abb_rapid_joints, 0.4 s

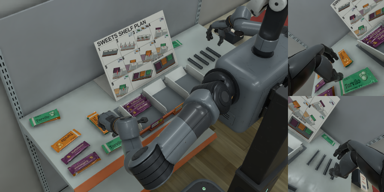R joints -21 69 -1 130 40 -56 39, 469 -373 154, 0 0 -100, 100 0 0, 42, tips 17 17 124, 26 76 125, 6 76 125, -13 40 67. L joints -44 87 -11 126 -27 -25 104, 400 354 93, 21 0 -98, -98 3 -21, 46, tips 17 -16 123, 26 -78 124, 6 -79 125, -13 -40 66. Torso joints 797. Base. Camera -307 838 1194, 50 -47 -73, -66 -75 3
T_ROB_R: MoveAbsJ [-20.5,69.4,-0.7,129.7,40.1,-55.6,38.8], vmax, fine, tool0;
T_ROB_R: g_MoveTo 42.2;
T_ROB_R: Set_thumb [16.7,17.2,123.7];
T_ROB_R: Set_index [26.2,76.1,125.0];
T_ROB_R: Set_middle [5.6,75.6,124.6];
T_ROB_R: Set_ring [-13.1,39.9,66.8];
T_ROB_L: MoveAbsJ [-44.1,87.2,-10.6,125.7,-26.7,-24.7,103.8], vmax, fine, tool0;
T_ROB_L: g_MoveTo 46.3;
T_ROB_L: Set_thumb [16.9,-15.6,123.5];
T_ROB_L: Set_index [26.4,-78.1,124.5];
T_ROB_L: Set_middle [5.6,-78.6,124.8];
T_ROB_L: Set_ring [-13.1,-40.3,66.3];
Set_torso [797.5];
Set_base [0.0,0.0,0.0];

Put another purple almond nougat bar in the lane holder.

T_ROB_R: MoveAbsJ [-20.2,69.4,-0.8,129.6,40.1,-55.7,38.9], vmax, fine, tool0;
T_ROB_R: g_MoveTo 42.4;
T_ROB_R: Set_thumb [16.8,17.2,123.7];
T_ROB_R: Set_index [26.7,76.1,125.0];
T_ROB_R: Set_middle [5.6,75.3,124.5];
T_ROB_R: Set_ring [-13.3,39.9,66.2];
T_ROB_L: MoveAbsJ [-64.9,91.9,11.9,112.4,-18.1,-4.7,102.6], vmax, fine, tool0;
T_ROB_L: Set_thumb [17.0,-15.3,123.5];
T_ROB_L: Set_index [26.1,-78.4,124.5];
T_ROB_L: Set_ring [-13.3,-40.3,65.7];
